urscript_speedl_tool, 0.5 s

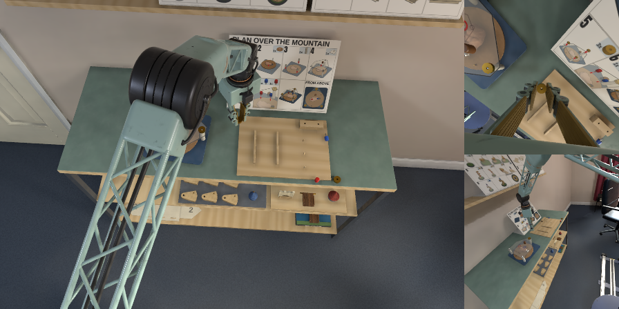R 39 1105 728, 2 100 1, 85 -2 52, 25. Base. Camera 2021, 1 89 46, 100 -1 0

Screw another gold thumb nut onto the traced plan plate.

speedl(in_tool([0.166, -0.171, -0.030, 0.00, 0.01, -0.65]), a=5)
rq_move(233)
set_base([0.000, 0.000, 0.000])
